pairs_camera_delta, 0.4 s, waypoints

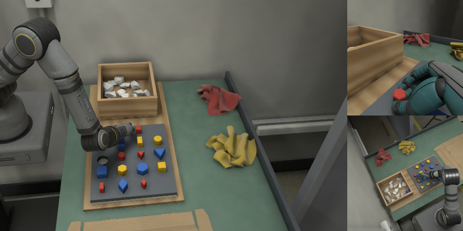R -184 51 1184, -29 10 95, 92 -25 30, 17, tips 11 25 105, 17 55 105, 3 54 105. Base. Camera 897, 5 -74 -67

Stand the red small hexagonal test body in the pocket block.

position x=+0 y=+0 z=+0 rotation rx=-0.5 ry=-0.2 rz=+0.1 grip=+5 thumb thumb_x=+0 thumb_y=-3 thumb_z=+0 index index_x=+0 index_y=+3 index_z=+0 middle middle_x=+0 middle_y=+3 middle_z=+0 | base forward=+0 left=+0 turn_left=+0.0
